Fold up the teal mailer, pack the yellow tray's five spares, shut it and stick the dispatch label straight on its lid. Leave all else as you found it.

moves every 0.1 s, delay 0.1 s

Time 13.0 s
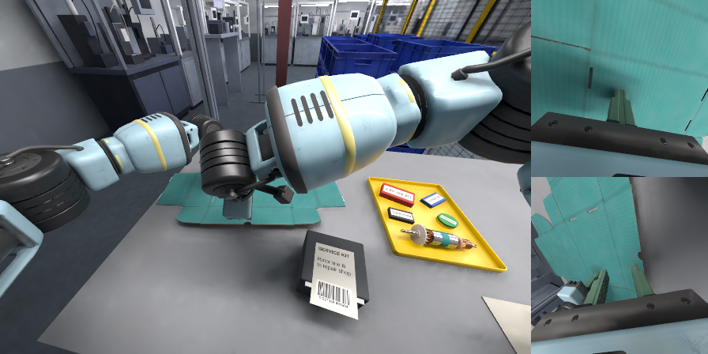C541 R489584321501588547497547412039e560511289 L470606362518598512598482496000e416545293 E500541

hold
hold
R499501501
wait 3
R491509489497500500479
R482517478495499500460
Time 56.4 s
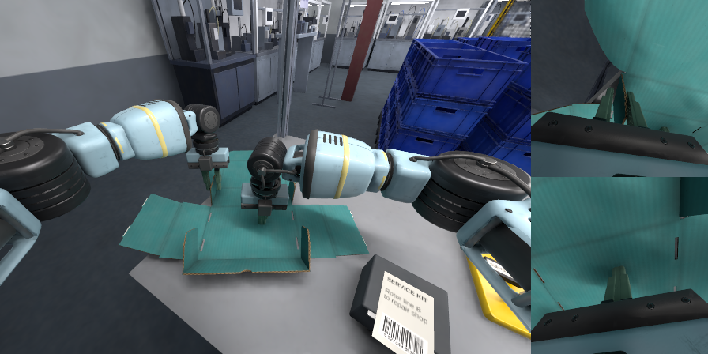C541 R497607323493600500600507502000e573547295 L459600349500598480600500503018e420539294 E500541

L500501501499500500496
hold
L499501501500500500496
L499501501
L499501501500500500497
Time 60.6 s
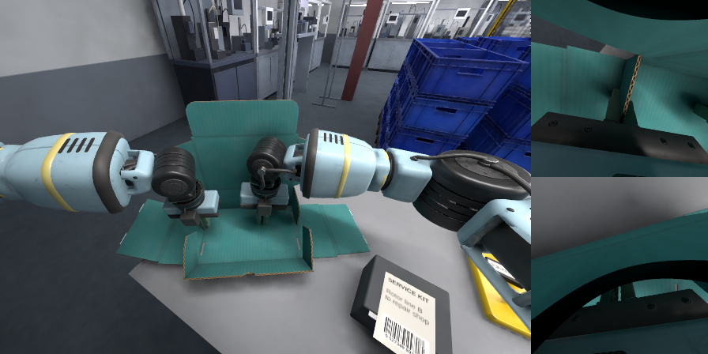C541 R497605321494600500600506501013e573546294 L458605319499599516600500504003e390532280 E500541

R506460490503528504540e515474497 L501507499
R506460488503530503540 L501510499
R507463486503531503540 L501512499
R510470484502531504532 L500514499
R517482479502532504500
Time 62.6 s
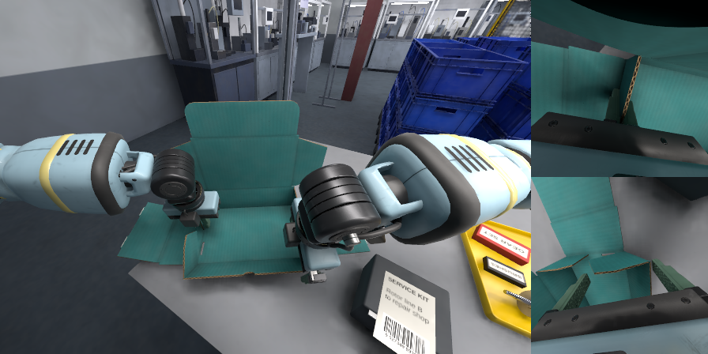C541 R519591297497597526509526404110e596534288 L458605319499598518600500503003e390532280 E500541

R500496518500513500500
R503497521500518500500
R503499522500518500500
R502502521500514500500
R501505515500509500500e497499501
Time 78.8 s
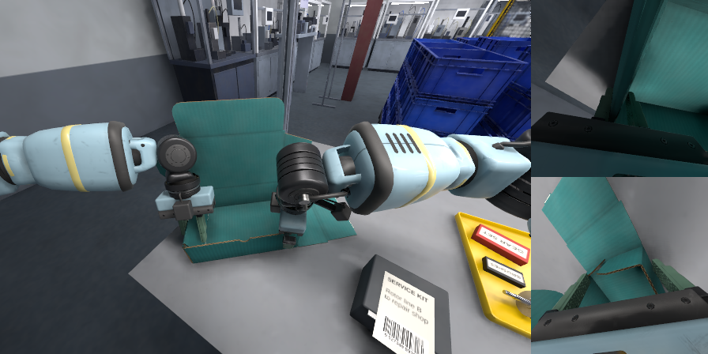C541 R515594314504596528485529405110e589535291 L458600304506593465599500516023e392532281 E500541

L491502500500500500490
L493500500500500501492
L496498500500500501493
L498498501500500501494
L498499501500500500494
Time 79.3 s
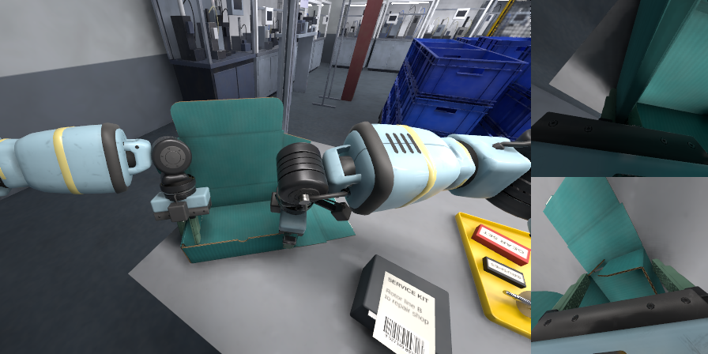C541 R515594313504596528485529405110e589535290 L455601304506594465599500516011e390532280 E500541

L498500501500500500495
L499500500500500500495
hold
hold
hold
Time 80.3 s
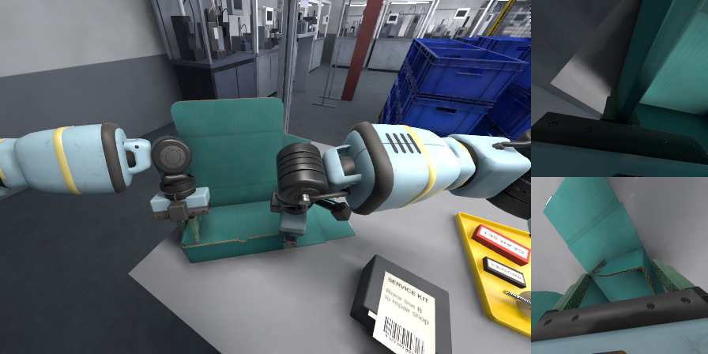C541 R515594313504596528485529405110e589535290 L455600303505594465599501516009e390532280 E500541

L500512503500500500508
L500518503
L501521501
L501524500
L501525498
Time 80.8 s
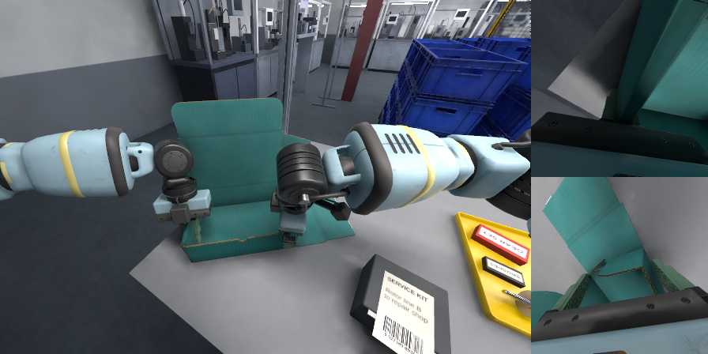C541 R515595314504596529485529405110e589536291 L455604305505595469599500516010e390534281 E500541

L500526497
L500525496491499499508
hold
hold
hold
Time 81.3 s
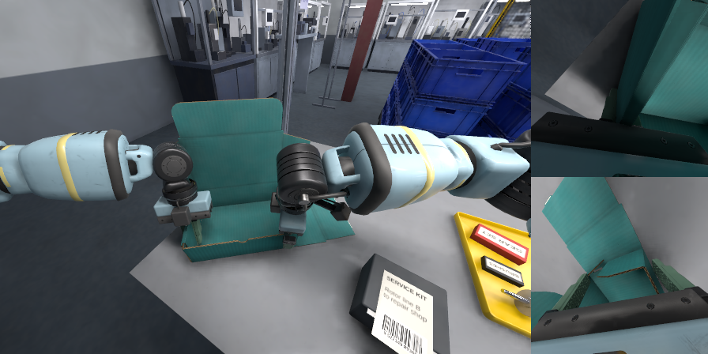C541 R515595314504596528486529405110e589536291 L455605307504596474599500516011e390534281 E500541

hold
R502493496496499500500 L501519495489500499490
R505480493496495499483 L501515494
R513467495496483498500 L501514494
R521463497495471497467
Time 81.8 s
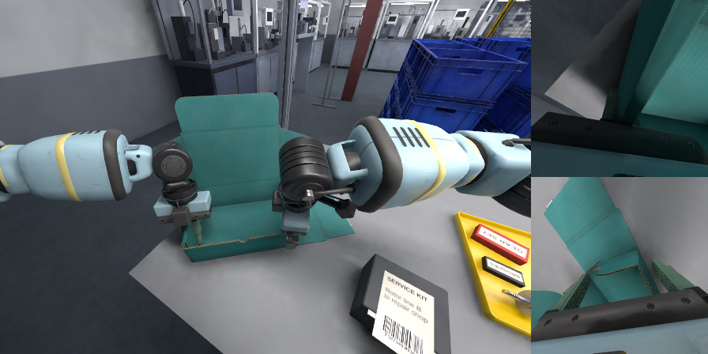C541 R517589311503597526492526404100e593532289 L455605306504596474599500516009e390534280 E500541

R530470502495466496500
R537483509495465495475
R542495515495464496500e536503479
R545502518495464496473e535506478 Le506509505
R547505518496464495500 L500514494
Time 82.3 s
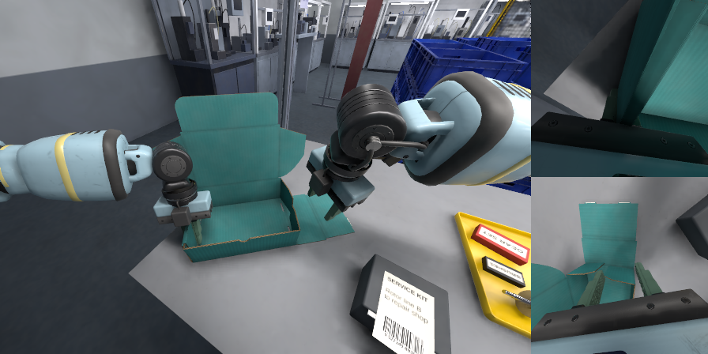C541 R536577315496598517554517417047e612530278 L455605306504596474599500517009e390533280 E500541

R546506518496464495473
R544509517496464495500
R539513516496464496488
R528523511496465496500
R518533506496465495495e501511500
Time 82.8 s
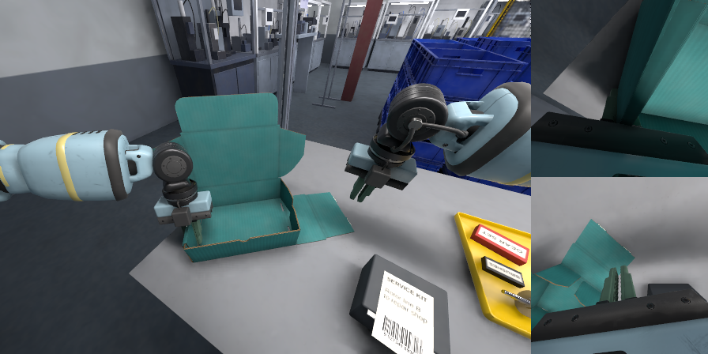C541 R559583323495600507595507468005e621537271 L455605306504596474599500517009e390533281 E500541

R509540504496467495500e498512503
R504541502497470496500
R501527501498482498500
R500509502499494499500
hold
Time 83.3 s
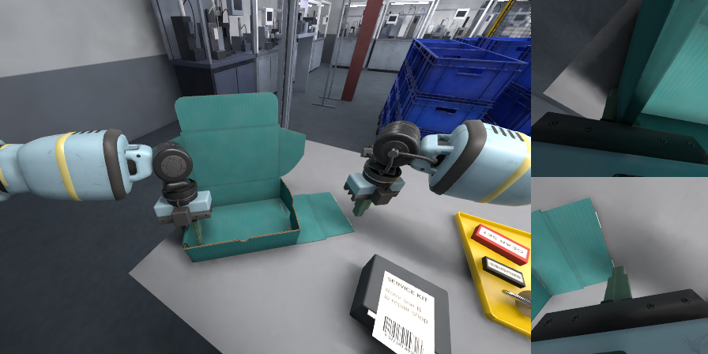C541 R563599323500600500599500515000e620542272 L455605306504596474599500517009e390533280 E500541

R499501502500500500500
R499503502
R500513507500499500500
R501522511500498500500
R501522508500498500500
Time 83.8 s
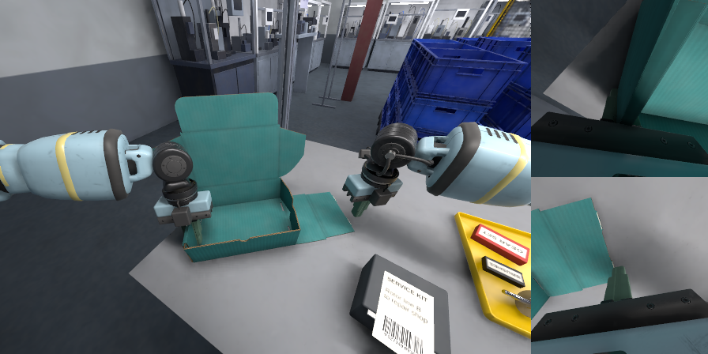C541 R563601325500600500599500517000e620543273 L455605306504596474599500517009e390533281 E500541

R501516504
R500509502
R499504502
R493503501
R487503500
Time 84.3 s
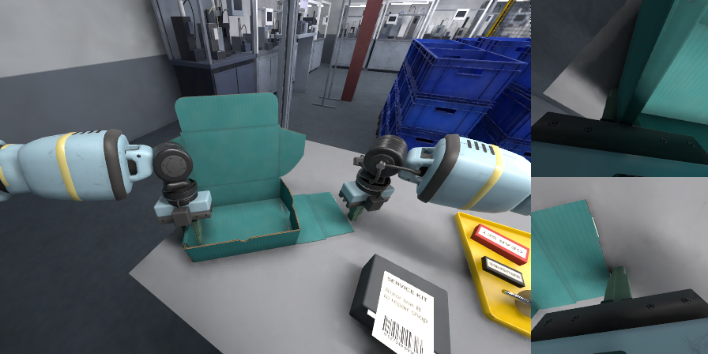C541 R563608326501600500598499518000e619546274 L455605306504596474599500517009e390533281 E500541

R488503500
R491502500
R492499500
R492495500
R491489501499500504500
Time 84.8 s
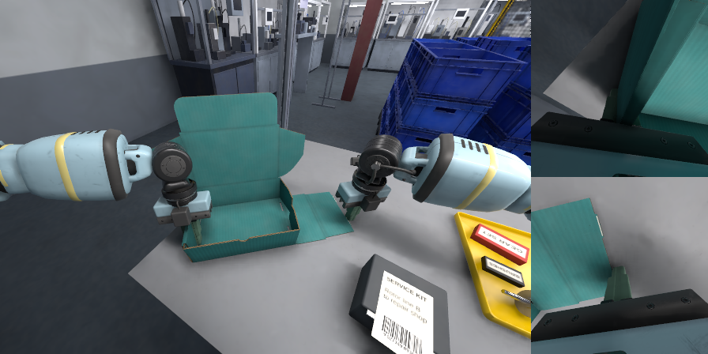C541 R561607326502600500598498518000e617546275 L455605306504596474599500517009e389533280 E500541

R490486501499500506500
R488485501499499509500
R487484500498499511500
R483484499497500514500 L500514494490501498500
R480486498497500517500e507499493
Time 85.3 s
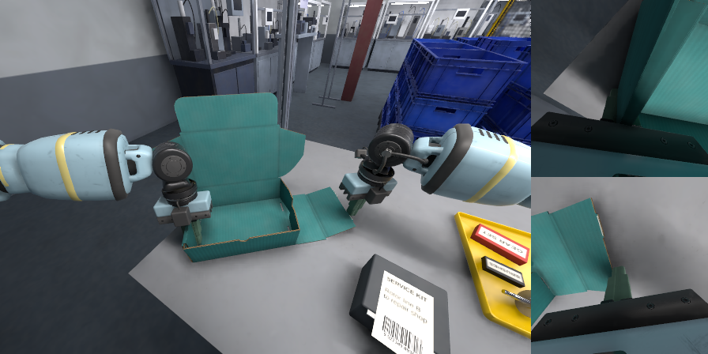C541 R559600326493600498598507518000e619544273 L455605306504596474599500517009e389533280 E500541

R477491497497500518500
R475496496497499518500
R475500496497499518500
R480494498497500516500
R485490498498500511500
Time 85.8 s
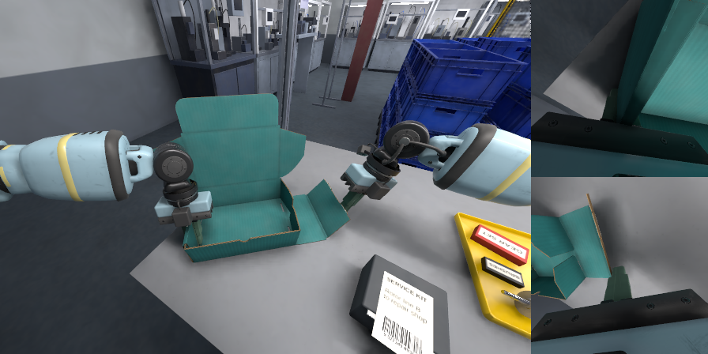C541 R550595324464593493591537517000e622547270 L455605306504596474599500517009e390533281 E500541

R489489500499500506500
R493493501
hold
hold
hold
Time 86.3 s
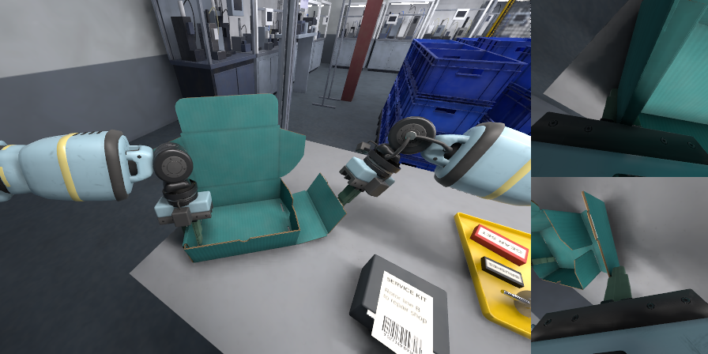C541 R545590323454589492587547517000e622547270 L455605306505596474599500517009e390533281 E500541

R495494500498501500514
R491487498497501500520
R486483498497500499500
R482483498496500499516
R477484498495500498500
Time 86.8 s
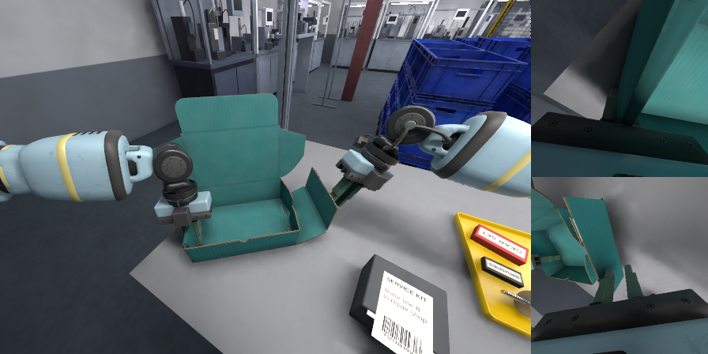C541 R540583322455588488587547514034e619545274 L455605306505596474599500517009e390533281 E500541

R473487498494500497517e479488518
R470491497495499494500
R470495496496499491517
R468501496497499488500
R468505497498499486500
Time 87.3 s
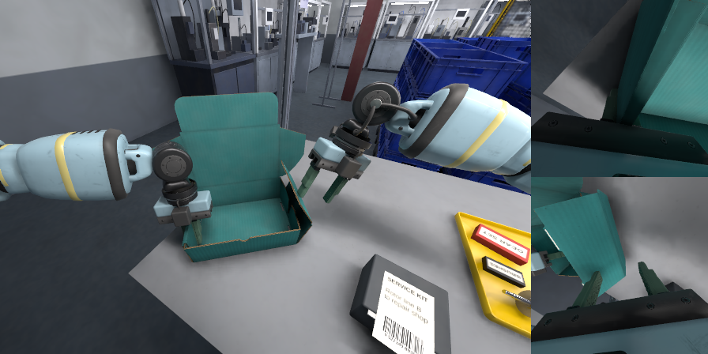C541 R524578319467592480593535511065e604538284 L455605306505596474598500517009e390533280 E500541

R470509498499498485500
R474512499501497484500
R481514500502497484500
R487517500502497485500
R491520500499498488503e472498507
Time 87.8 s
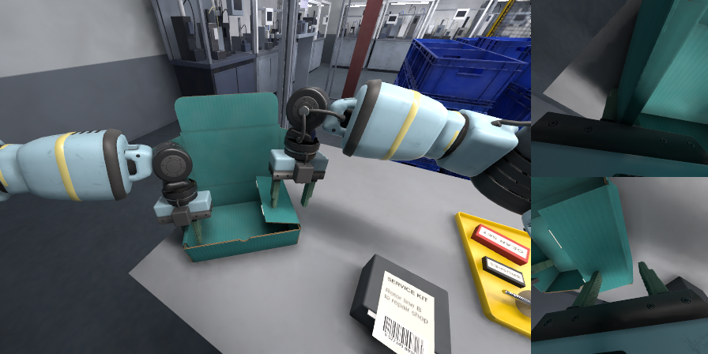C541 R513583317493598480598510516065e587534291 L455605306505596474598500517009e390533280 E500541

R494523500495498491489
R498522501493499494500
R501519501493500497485
R503517501494500499500
R502519501494500500492
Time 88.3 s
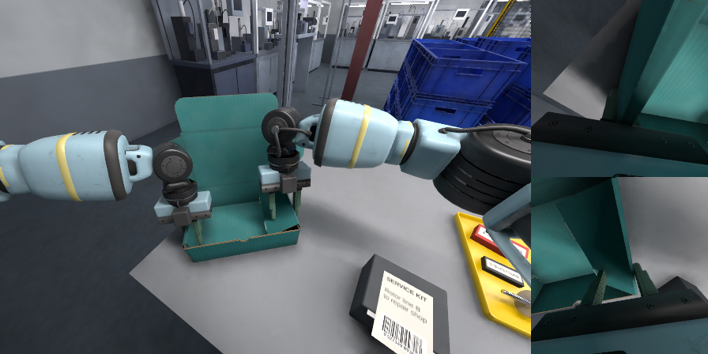C541 R512592317506596471598499517047e576536294 L455605306505596474598500517009e390533281 E500541

R502518502495500500500
R502517502496500500490
R503516501
R502517501499500501490
R504512501499500501489
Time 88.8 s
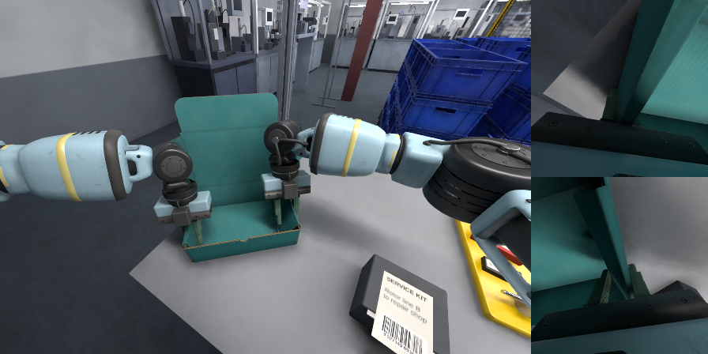C541 R515600317507593465598499518025e575542295 L455605306505596474599500517009e390533281 E500541

R503508502499500501490
R504505503500500500477
R504503503
R500501502
R500500502
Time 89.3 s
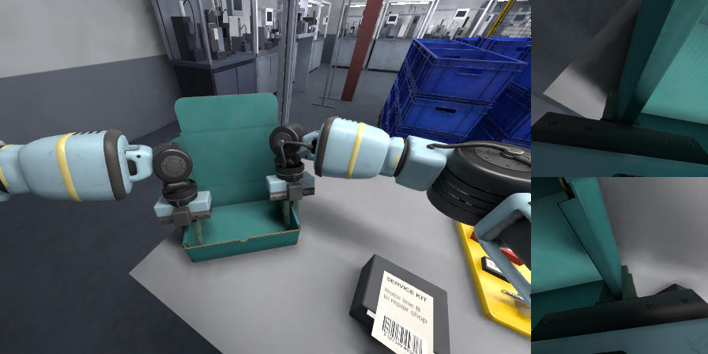C541 R517601318507593464598499518008e577543294 L455605306505596474599500517009e390533280 E500541

hold
hold
hold
hold
hold
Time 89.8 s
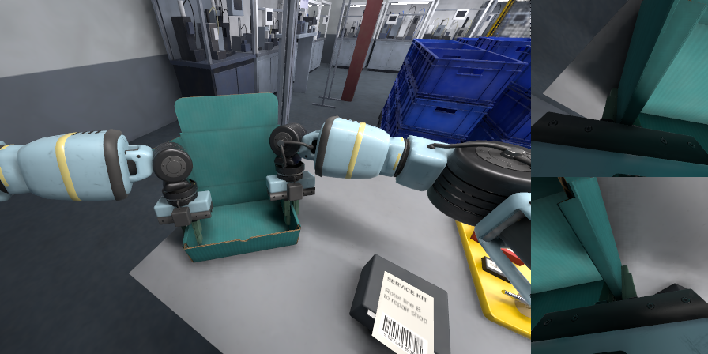C541 R517601317507593464598499518008e577542294 L455605306505596474599500517009e390533280 E500541

R499504503500500501508
R498508504
R498513504
R498519504500500500508
R499522502
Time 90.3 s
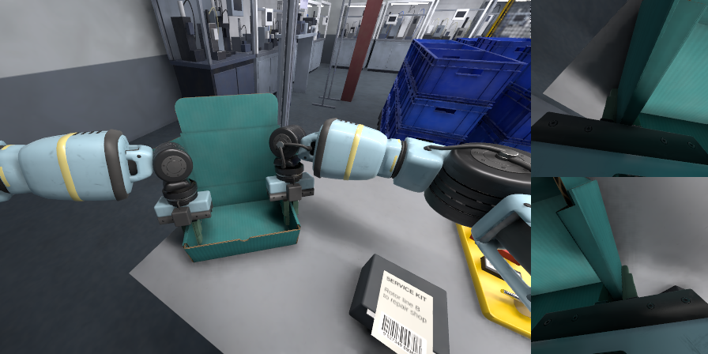C541 R517603319507593465598499518010e576544295 L455605306505596474598500517009e390533281 E500541

R500522501
R500523499
R501524498
hold
hold
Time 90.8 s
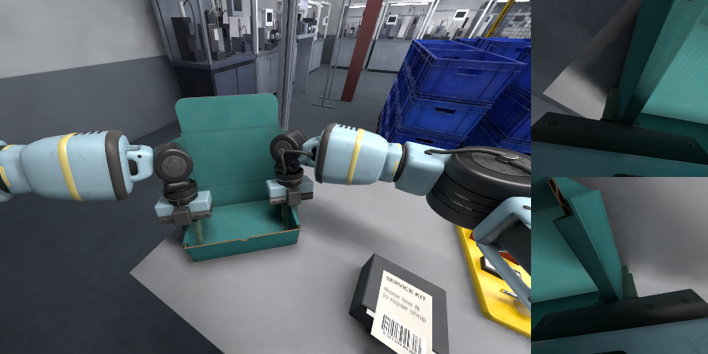C541 R516606320506596471598500519010e577545295 L455605307505596474598500517009e390534281 E500541

R501521496
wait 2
R501514496491501499490 L500512495490500499500
R501509496 L501511496490499499500
R500508496 L501510496
R500508496492501499508 L501511496490499498509
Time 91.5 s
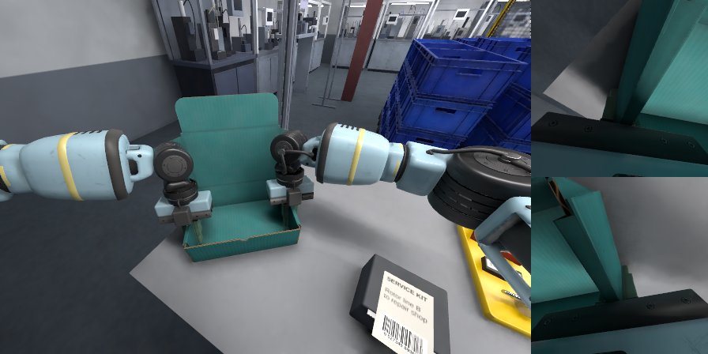C541 R517605320506596471598500519009e578544294 L455605306504596473598500517009e390533281 E500541

R500510496 L501513496
R500513497 L500514497
R501517497e493507502 L500519498
R501521497 L500522498
R501523497 L499524498
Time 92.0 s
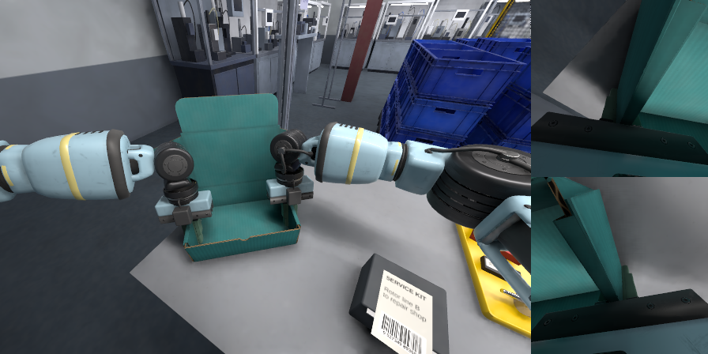C541 R516605320506595470598500519009e577544295 L455605307505596473598500517010e390534282 E500541

R501525496 L500525497
L500524497
hold
hold
hold
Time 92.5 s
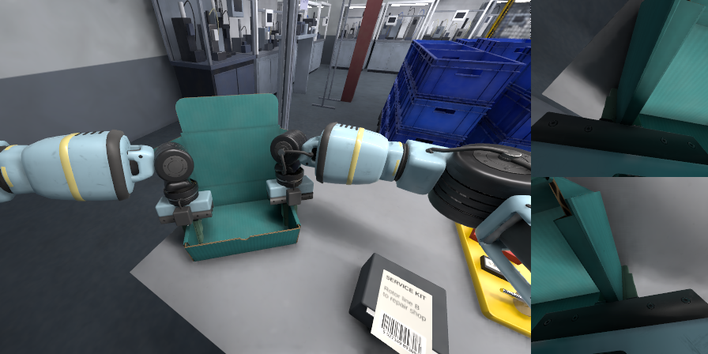C541 R516606321506596472598500519010e578544295 L455605308505597474598500518010e390534282 E500541

hold
hold
hold
hold
R501521495490500498490 L499521496489499498490
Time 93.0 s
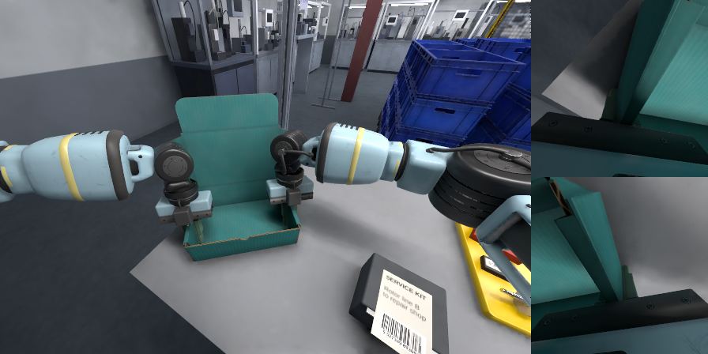C541 R516606321506596473598500519009e578544295 L455605308505597474598500518010e390534282 E500541

R502511495 L499511496
R502500494490501498500 L500500497489499498500
R504495491490503498500 L501496498489501498500e506500504
R506496487494506499500 L502497501492504499500
R508499484497509500500 L505500504495508499500
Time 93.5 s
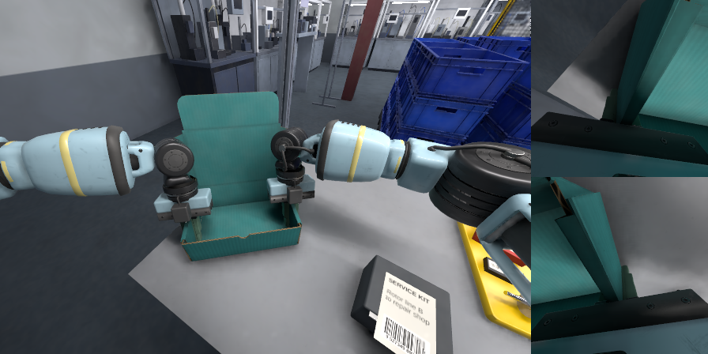C541 R517604317506594466599500515009e578543293 L456603306504595468599500515009e391533281 E500541

R509501482499511500500 L506502507497510500500
R509502481499512500500 L506503509498511500500
R508502482499512500500 L506503509498511500500
R506501482499512500500 L507503510498511500500
R506501482499512500500 L508502510498511500500
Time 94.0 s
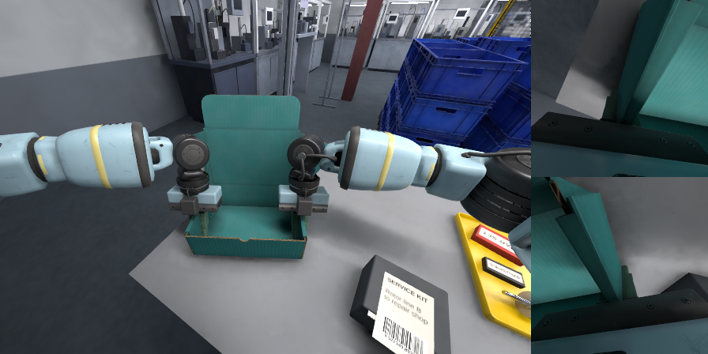C541 R521604308498594465600500493009e589543291 L459603310497594467600500493009e398534285 E500541

R505501483499512500500 L509502510498511500500
R505501484499511500500 L509503510498511500500
R504501486499509500500 L508503509498509500500
R502501490499506500500 L506503506498506500500
R501503495499503500500 L503506503
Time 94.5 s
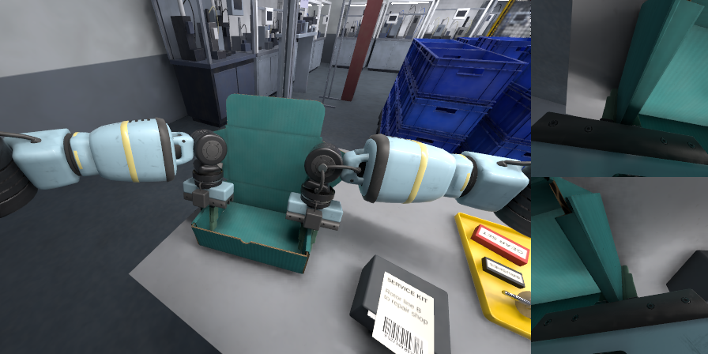C541 R524603300490594466596500471009e599544287 L463603316490594468596500471009e407535289 E500541

R500506498 L501508501
R500506499 L500508500
hold
L500507500496499501500
hold
R500504499496499501526 L500506500496499501526
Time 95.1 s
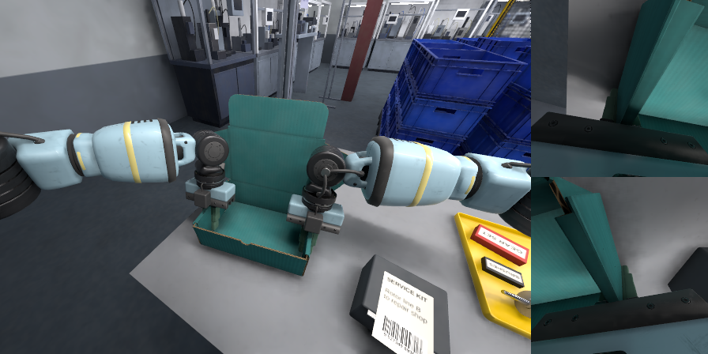C541 R524604300490594468596500470009e600544287 L464604316490595470596500471009e407535290 E500541

hold
hold
L500505499
R501500500499500500500 L500501499e504497501
R501483499503500498500e502485499 L499484500501500500500
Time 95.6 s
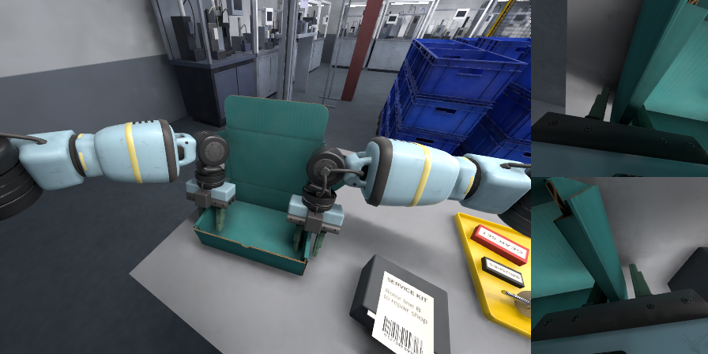C541 R524604299490594467596500471035e600544287 L464604316491595469596500471035e407536290 E500541

R501462498508500497500e502472498 L498464501507500498500
R500450497512499497500e502464496 L498451500511500497500
R501450497512499497503 L497452498511499497505
R505450502510498497500 L491456492510495497500
R511451506506496498503 L483462484509492498510
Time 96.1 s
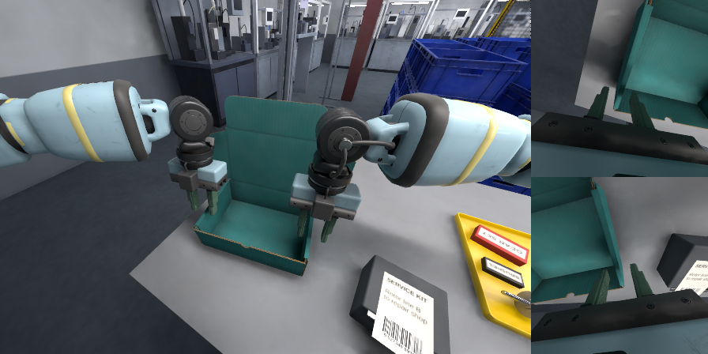C541 R525583298495599484596500472038e601530285 L462583316495599484596500473040e401524285 E500541

R516450506504494499500e507475489 L475469475508489499500
R520451505504493499504e510477487 L470475469507486499508
R521454504503493499500e510480487 L470478468506485499500
R520456504503494499503 L474479472506487499500
R521457505503494499500 L484487483503492500500
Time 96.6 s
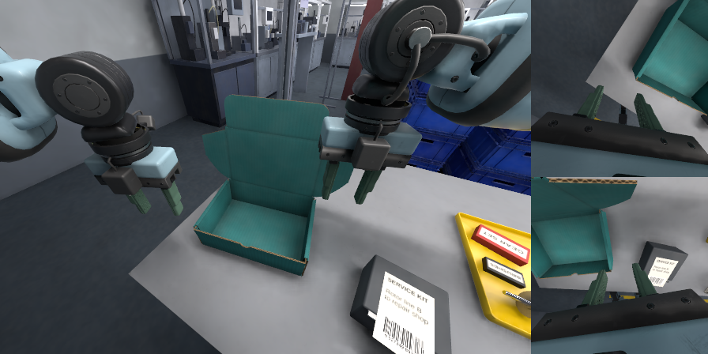C541 R535553301498600493599500484048e606515277 L447566300500600500600500498056e378516264 E500541

R522456505503493499504
R523456507503493500500
R522455507503493499503e502482489
R521453506503493499500e499480489
R519456505503494499500e499477486
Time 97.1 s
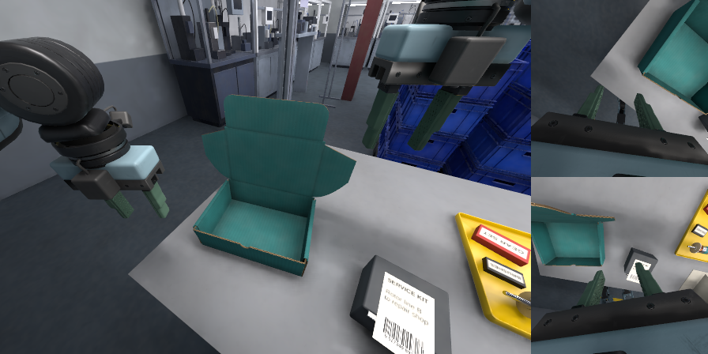C541 R546531304500600498600500496055e608509272 L445565298499600500600501501056e377515263 E500541

R513473504e499482489 L500500500
R505491502
R500500501500499500500 L500501500
hold
hold
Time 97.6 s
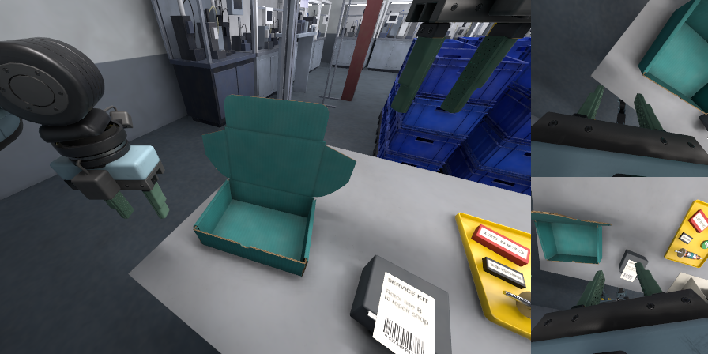C541 R550521305500600500600500501055e608502268 L445565298499600500600501500056e377515263 E500541

hold
R500501500
L500500499
hold
L500499499
hold
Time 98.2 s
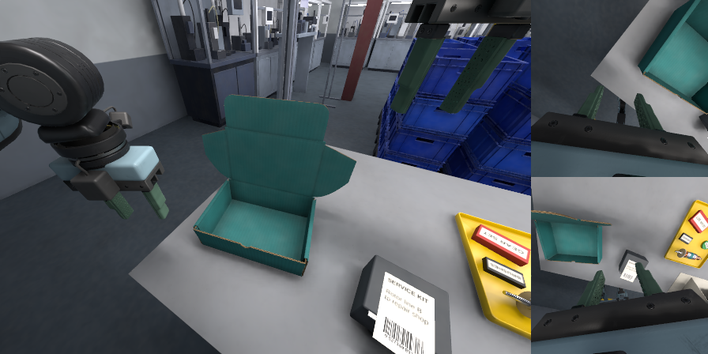C541 R550521305500600500600500501055e608502268 L445565298499600500600501501056e377516263 E500541

L500500500
hold
B497498497
B487493489
B474487478
B462480468
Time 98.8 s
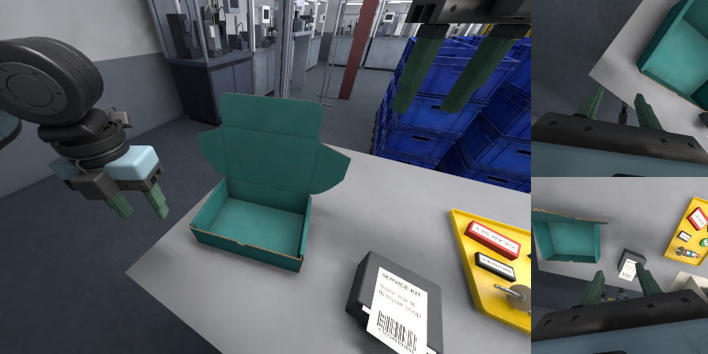C541 R551521305500600499600500500055e607502269 L446566297500600500600500500056e376515262 E500541

L502498496501500500500 B453476460
B449474457
B450475457
L499500500 B455477461
R499500501 B464481469
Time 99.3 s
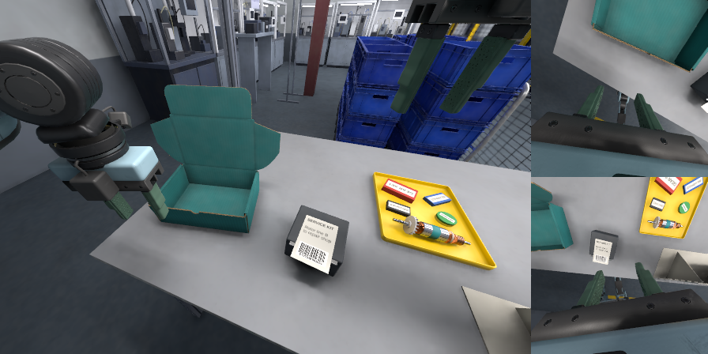C541 R550521305500600500600500501055e608502269 L445565298500600501600500501056e376516263 E500541

B475487479
B489494490
B500497494
B506494488
B508488477
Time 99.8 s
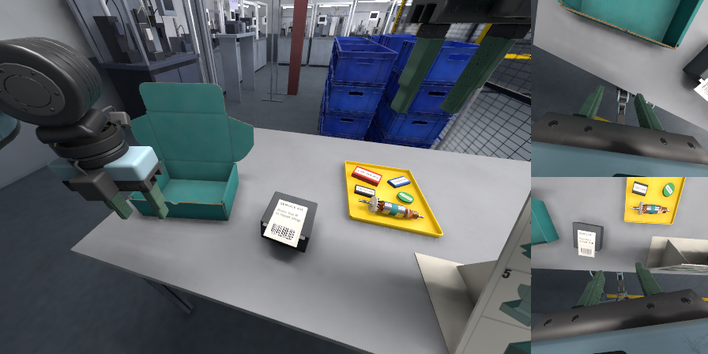C541 R550521305500600500600500501055e608502268 L445565298500600501600500501056e377516262 E500541

B510481466
B512476457
B514471449
B516468443
B517465439
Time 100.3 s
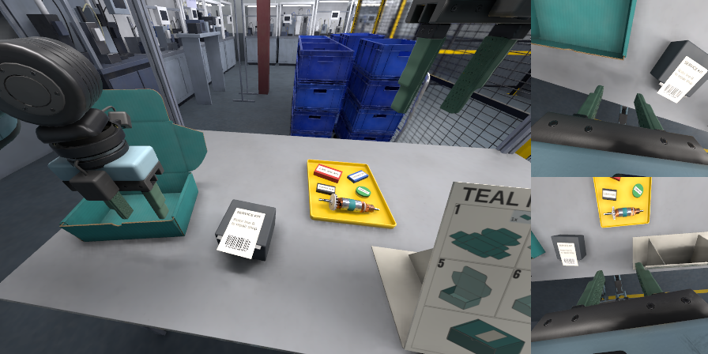C541 R551521305500600500600500500055e608502268 L445565298500600500600500500056e377516262 E500541

B518464436
B518463435
B518464435
B518466438
B517468443
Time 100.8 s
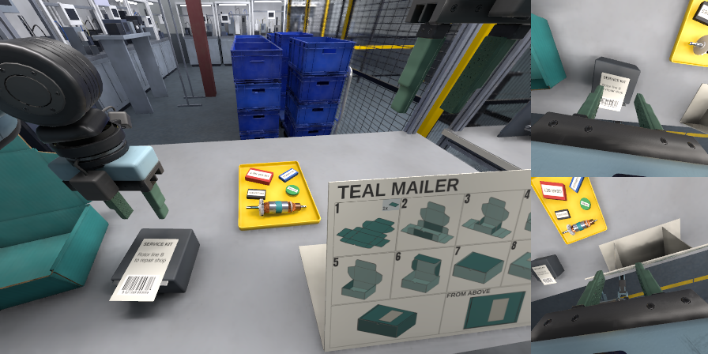C541 R551521305500600500600500500055e604502270 L445565297500600500600500501056e373516258 E500541

B515471449
B512475456
B510481464
B508486474
B505492485
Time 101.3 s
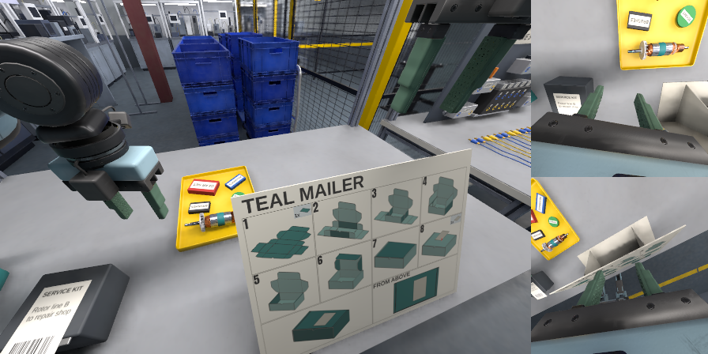C541 R550521305500600500600500501055e606502269 L445565297499600500600501501056e375516261 E500541

hold
hold
L507506509500514500500 B500500500
L516513520500527500500
L521516525500532500500
